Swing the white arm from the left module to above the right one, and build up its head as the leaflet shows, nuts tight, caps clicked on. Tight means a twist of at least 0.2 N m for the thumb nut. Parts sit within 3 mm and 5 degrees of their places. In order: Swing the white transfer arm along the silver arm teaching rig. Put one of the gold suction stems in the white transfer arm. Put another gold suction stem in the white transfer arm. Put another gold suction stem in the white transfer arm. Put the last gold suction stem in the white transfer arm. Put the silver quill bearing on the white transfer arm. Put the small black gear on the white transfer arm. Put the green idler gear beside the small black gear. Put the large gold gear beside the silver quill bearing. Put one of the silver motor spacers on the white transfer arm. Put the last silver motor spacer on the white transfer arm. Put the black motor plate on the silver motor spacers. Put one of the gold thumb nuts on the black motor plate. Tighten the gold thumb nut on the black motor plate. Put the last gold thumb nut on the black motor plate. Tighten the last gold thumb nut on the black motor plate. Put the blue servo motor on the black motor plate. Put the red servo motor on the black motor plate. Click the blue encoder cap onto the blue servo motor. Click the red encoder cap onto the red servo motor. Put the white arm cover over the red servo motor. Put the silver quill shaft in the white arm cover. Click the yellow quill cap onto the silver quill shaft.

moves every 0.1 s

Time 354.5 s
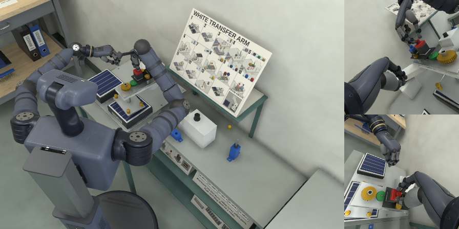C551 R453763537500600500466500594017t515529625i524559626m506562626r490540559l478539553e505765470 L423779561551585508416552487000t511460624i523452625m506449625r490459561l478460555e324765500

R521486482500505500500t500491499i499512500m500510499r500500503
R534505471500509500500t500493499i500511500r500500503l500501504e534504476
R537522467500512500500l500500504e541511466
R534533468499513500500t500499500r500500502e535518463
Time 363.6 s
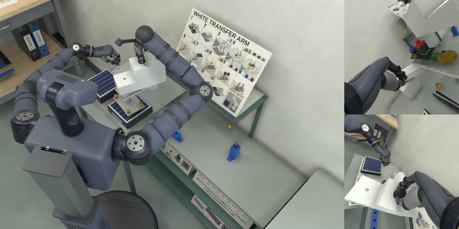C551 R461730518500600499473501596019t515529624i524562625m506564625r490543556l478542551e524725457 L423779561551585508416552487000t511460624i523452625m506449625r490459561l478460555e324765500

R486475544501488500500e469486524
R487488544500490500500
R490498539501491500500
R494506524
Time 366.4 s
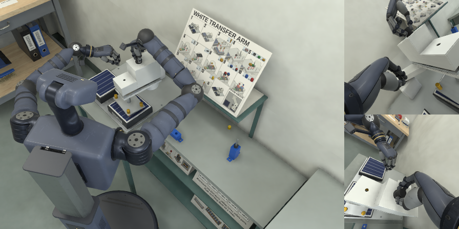C551 R455753539500600501456499590019t515529624i524562625m506565625r490543556l478542551e518737465 L423779561551585508416552487000t511460624i523452625m506449625r490459561l478460555e324764500

R493499499500501497500
R491499498499501496500
R492499498499501496500
R494500499
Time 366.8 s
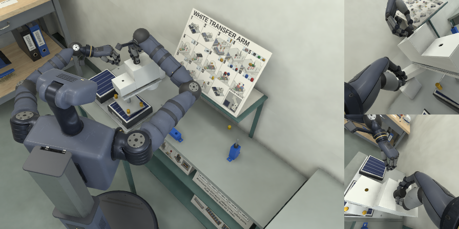C551 R452753538504600500457502590019t515529624i524562625m506565625r490543556l478542551e515736467 L422779561551585508416552487000t511460624i523452625m506449625r490459561l478460555e324764500

R497502500500501498500
R499503500
R499502499
R500501499500498500500
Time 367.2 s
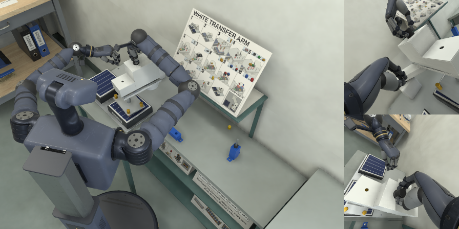C551 R451754539506600500458503591019t515529624i524562625m506565625r490543556l478542551e514736468 L423779561551585508416552487000t511460624i523452625m506449625r490459561l478460555e324764500

R501500499500496500500
R502499499500496500500
R502499499500496500500
R503500497502497502500
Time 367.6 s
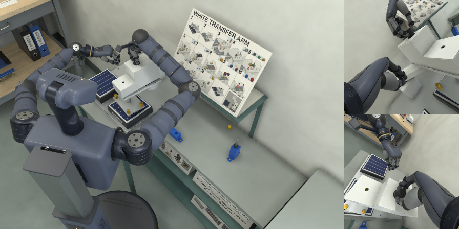C551 R452755538506600500453503588019t515529624i524562625m506564625r490543556l478542551e515737467 L423779561551585508416552487000t511460624i523452625m506449625r490459561l478460555e324764500

R505502496503499503500
R506502496503500502500
R505502498502501501500
R503501500501501501500
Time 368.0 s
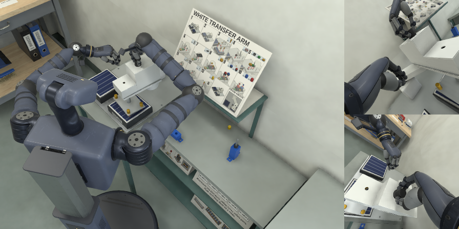C551 R454756537503600504452498588019t515529624i524562625m506564625r490543556l478542551e518739464 L423779561551585508416552487000t511460624i523452625m506449625r490459561l478460555e324764500

R501501502500501501500
R502501503499501501500
R503503503498501502500
R503503502498501503500
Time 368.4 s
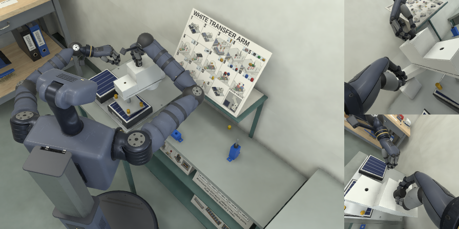C551 R455757539501600503454498589019t515529624i524562625m506565625r490543556l478542551e519740464 L423779561551585508416552487000t511460624i523452625m506449625r490459561l478460555e324764500

R502502501498500502500
R501500500499500501500
hold
hold
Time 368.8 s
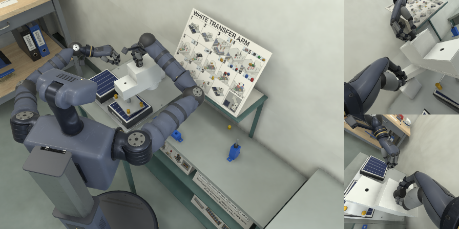C551 R455758539499600501454499589019t515529624i524562625m506565625r490543556l478542551e519741464 L423779561551585508416552487000t511460624i523452625m506449625r490459561l478460555e324764500

hold
R500499500
hold
R499500500t501514496i498493498m500492497
Rt500505499i499498499m500497499
R500500499t500499500i500501500m500501500
Rt500498500i501502500m500502500
R500498499t500497500i500503500m500503500
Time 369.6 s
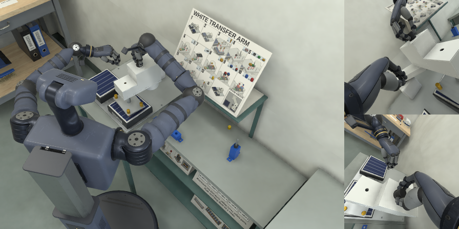C551 R455758539499600501454499589023t515527624i524564626m505566626r490543556l478542551e519741464 L423779561551585508416552487000t511460624i523452625m506449625r490459561l478460555e324764500

R500486499t500496500i500504500m500504500
R503475497500500501500t500497500i500505500r500499502l500499501
R513475484499501501500t500499500i500503500m500501500
R525483470499502501500r500498506l501498505
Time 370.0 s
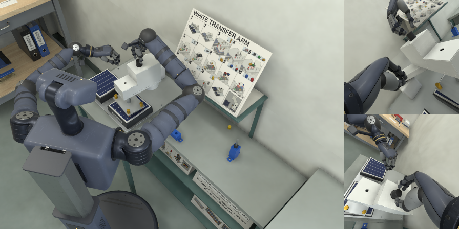C551 R457750536498600501455499589031t515524624i524569625m506570626r490542557l478541552e520738463 L422779561551585508416552487000t511460624i523452625m506449625r490459561l478460555e324764500

R534496461499502502500m501499500r500499504l500499504e532502468
R537506459499502502500l500499503e536506459
R537512459498502502500r500500502l500500502
R535514459498502502500
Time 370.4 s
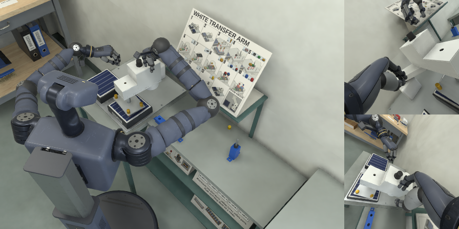C551 R472751519495600500458498591030t515524624i524569625m506569626r490541562l478539556e534740446 L423779561551585508416552487000t511460624i523452625m506449625r490459561l478460555e324766500

R535516459498503501500r500500502l501500502
R536518459499503501500r500500502
R536518460499502501500r500500502l500500502
R535517460498502501500r500500502l500500502
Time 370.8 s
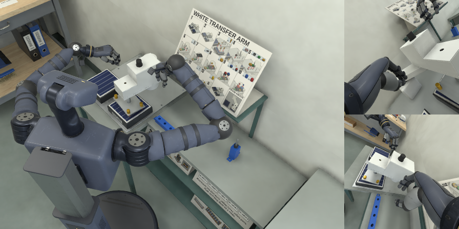C551 R486759501494600499461498592030t515524624i524569625m507569626r490541564l479539558e545745423 L423779561551585508416552487000t511460624i523452625m506449625r490459561l478460555e324765500

R535516460498503501500e512495434
R534516459499503501500r500499501
R534516459499503501500
R535517459499504501500
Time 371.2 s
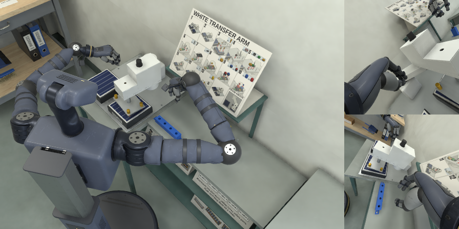C551 R501766483492600498466499594030t515524624i524569625m507569626r490540566l478539560e547741393 L423779561551585508416552487000t511460624i523452625m506449625r490459561l478460555e324765500

R536519461499505501500
R535520461499506501500
R535520462500507501500
R536520462500509501500
